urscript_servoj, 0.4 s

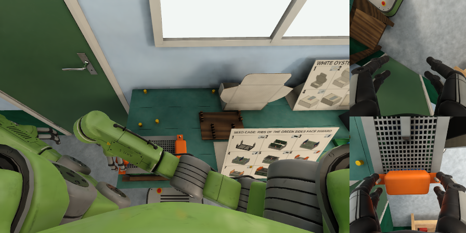R joints -66 -1 73 39 123 143 8, 270 229 946, 0 -1 -100, -100 -2 0, 123, tips 18 -69 147, 18 69 147, -18 69 147, -18 -69 147. L joints 60 -8 73 52 110 159 -4, 297 573 958, -1 -1 -100, -58 82 0, 79, tips 19 47 146, 18 -48 146, -18 -48 146, -18 47 146. Torso joints 727. Base. Head 0 60. Camera 98 3 1557, 50 0 -87, 0 -100 0
servoj([-1.1534, -0.0199, 1.2682, 0.6776, 2.1536, 2.5033, 0.1476]) # right
rq_move(7) # right
set_thumb([0.018, -0.069, 0.147]) # right
set_index([0.018, 0.069, 0.147]) # right
set_middle([-0.018, 0.069, 0.147]) # right
set_ring([-0.018, -0.069, 0.147]) # right
servoj([1.0454, -0.1453, 1.2760, 0.9003, 1.9274, 2.7701, -0.0745]) # left
rq_move(95) # left
set_thumb([0.019, 0.047, 0.146]) # left
set_index([0.018, -0.048, 0.146]) # left
set_middle([-0.018, -0.048, 0.146]) # left
set_ring([-0.018, 0.047, 0.146]) # left
set_torso([0.727])
set_base([0.000, 0.000, 0.0000])
set_head([-0.0009, 1.0484])

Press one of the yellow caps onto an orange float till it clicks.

servoj([-1.0923, 0.0019, 1.3857, 0.5909, 2.0600, 2.6214, 0.0758]) # right
servoj([1.0442, -0.1444, 1.2753, 0.8999, 1.9270, 2.7701, -0.0735]) # left
set_index([0.018, -0.047, 0.146]) # left
set_ring([-0.018, 0.048, 0.146]) # left
